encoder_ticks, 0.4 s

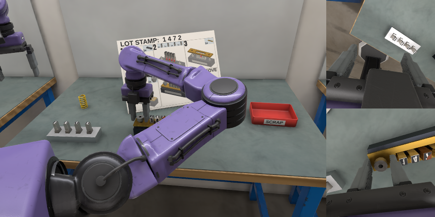R joints 131 73 56 108 -41 -111 -84, 464 -363 66, 1 1 -100, -48 -88 -1, 38. L joints 138 -14 33 40 29 -120 72, 557 -6 249, 0 0 -100, 0 -100 0, 94. Torso joints 632. Camera -242 -290 519, 84 -19 -52, -25 -97 -5
3542,2877,2684,3276,1581,779,1098,38,3620,1890,2419,2507,2374,684,2873,94,632

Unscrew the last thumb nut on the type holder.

3596,2866,2620,3278,1581,806,1469,38,3620,1890,2419,2508,2374,684,2873,94,632
